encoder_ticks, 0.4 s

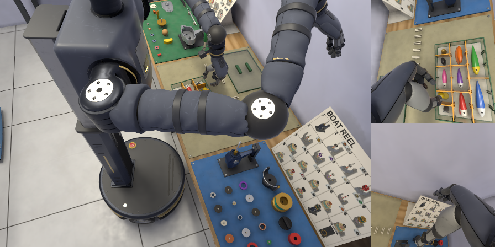R joints 101 16 -73 85 -116 97 -116, 593 -9 1282, 0 0 -100, 100 0 0, 96, tips 15 -12 123, 21 106 124, 4 106 125, -13 107 122, -28 104 102. L joints 55 61 -85 121 61 -63 26, 359 206 899, -38 18 -91, -69 59 41, 16, tips 15 -25 125, 15 -68 125, 6 -44 74, -10 -40 66, -22 -39 60. Torso joints 796. Base. Camera 229 -564 1764, 2 53 -85, 100 0 3
3199,2224,1220,3020,731,3151,734,96,15,-12,123,21,106,124,4,106,125,-13,107,122,-28,104,102,2671,2742,1081,3429,2744,1331,2340,16,15,-25,125,15,-68,125,6,-44,74,-10,-40,66,-22,-39,60,796,0,0,2048

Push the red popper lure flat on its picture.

3199,2225,1220,3019,731,3150,733,96,15,-12,123,21,106,124,4,106,125,-13,107,122,-28,104,102,2671,2743,1081,3429,2744,1331,2340,34,63,-94,82,24,-140,101,2,-143,111,-17,-124,111,-36,-91,100,796,0,0,2048
